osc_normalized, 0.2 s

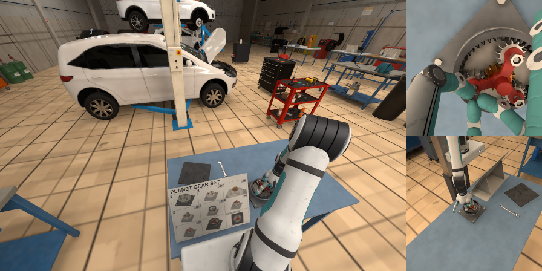R 381 -345 93, 0 0 -100, 99 -12 0, 9, tips 0 -12 133, 101 -32 140, 7 10 133, -8 10 133, -95 -31 143. Base. Camera 25 165 883, 76 -18 -63, -23 -97 0

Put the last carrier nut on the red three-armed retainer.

[0.002, 0.004, -0.026, 0.003, 0.004, -0.153, 1.00, 0.000, 0.000, 0.000, 0.000, 0.000, 0.000, 0.000, 0.000, 0.000, 0.000, 0.000, 0.000, 0.000, 0.000, 0.000, 0.000, 0.000, 0.000]
